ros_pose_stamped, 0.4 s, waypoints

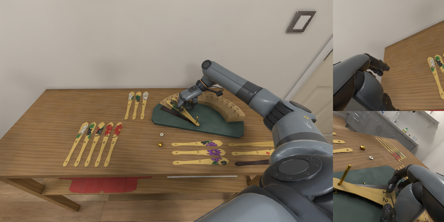R 565 -344 31, 0 20 -98, 14 97 20, 11, tips 18 27 108, 26 66 109, 6 44 75, -13 40 66. L 516 319 295, 0 0 -100, -100 0 0, 96, tips 17 13 122, 29 -106 123, 6 -107 125, -18 -107 121. Base. Head -25 46. Camera 123 -34 571, 63 -29 -72, -42 -91 0
right_pose: {position: {x: 0.5648, y: -0.3441, z: 0.0305}, orientation: {x: -0.072, y: -0.992, z: -0.101, w: 0.009}}
right_gripper: {position: 0.0113}
right_thumb: {thumb_x: 0.0176, thumb_y: 0.0270, thumb_z: 0.1076}
right_index: {index_x: 0.0257, index_y: 0.0658, index_z: 0.1094}
right_middle: {middle_x: 0.0056, middle_y: 0.0437, middle_z: 0.0748}
right_ring: {ring_x: -0.0131, ring_y: 0.0399, ring_z: 0.0663}
left_pose: {position: {x: 0.5158, y: 0.3193, z: 0.2953}, orientation: {x: 0.707, y: -0.708, z: 0.001, w: 0.001}}
left_gripper: {position: 0.0960}
left_thumb: {thumb_x: 0.0168, thumb_y: 0.0126, thumb_z: 0.1220}
left_index: {index_x: 0.0291, index_y: -0.1060, index_z: 0.1235}
left_middle: {middle_x: 0.0056, middle_y: -0.1069, middle_z: 0.1246}
left_ring: {ring_x: -0.0180, ring_y: -0.1070, ring_z: 0.1210}
base: {forward: 0.0000, left: 0.0000, turn_left: 0.000}
head: {pan: -0.438, tilt: 0.802}

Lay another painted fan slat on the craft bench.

right_pose: {position: {x: 0.5651, y: -0.3435, z: 0.0222}, orientation: {x: -0.076, y: -0.992, z: -0.102, w: 0.004}}
right_gripper: {position: 0.0114}
right_thumb: {thumb_x: 0.0177, thumb_y: 0.0271, thumb_z: 0.1077}
right_index: {index_x: 0.0252, index_y: 0.0656, index_z: 0.1094}
right_middle: {middle_x: 0.0056, middle_y: 0.0437, middle_z: 0.0749}
right_ring: {ring_x: -0.0132, ring_y: 0.0399, ring_z: 0.0664}
left_pose: {position: {x: 0.5159, y: 0.3195, z: 0.2950}, orientation: {x: 0.707, y: -0.708, z: 0.000, w: 0.001}}
base: {forward: 0.0000, left: -0.0001, turn_left: 0.000}
